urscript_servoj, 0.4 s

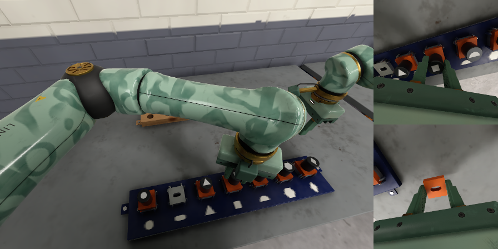R joints 111 63 -108 98 -116 97 -91, 504 -375 56, 0 0 -100, 100 8 0, 39. L joints 99 -9 -89 99 125 -111 -54, 325 -120 77, 0 0 -100, -31 -95 1, 29. Torso joints 269. Base. Head 0 49. Camera 173 0 441, 66 0 -75, 0 -100 0
servoj([1.9349, 1.1015, -1.8851, 1.7021, -2.0222, 1.6897, -1.5807]) # right
rq_move(164) # right
servoj([1.7247, -0.1604, -1.5570, 1.7319, 2.1771, -1.9357, -0.9378]) # left
rq_move(188) # left
set_torso([0.269])
set_base([0.000, 0.000, 0.0000])
set_head([0.0013, 0.8514])

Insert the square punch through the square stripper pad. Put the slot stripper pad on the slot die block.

servoj([1.9364, 1.1020, -1.8849, 1.7024, -2.0223, 1.6912, -1.5815]) # right
rq_move(188) # right
servoj([1.6812, -0.1612, -1.5624, 1.7292, 2.1394, -1.9471, -0.9352]) # left
rq_move(211) # left
set_head([0.0039, 0.8507])
